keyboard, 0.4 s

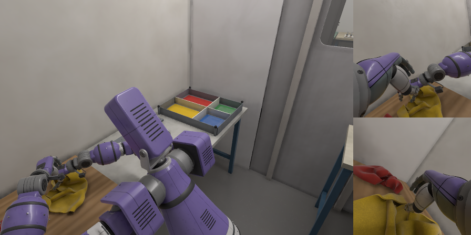R -660 852 747, -53 82 -21, -77 -57 -30, 43, tips 15 18 125, 21 76 126, 4 76 125, -13 77 122. L -523 675 688, 2 84 54, 45 48 -75, 39, tips 15 -20 124, 21 -74 125, 4 -74 125, -13 -75 122. Base. Camera 1760, -1 52 85, 100 2 0

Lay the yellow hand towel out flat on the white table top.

R> a4 f7 s4 i1 e1 l3 x3 thumb 0 3 0 index 0 -2 0 middle 0 -3 0 ring 0 -2 0 L> x1
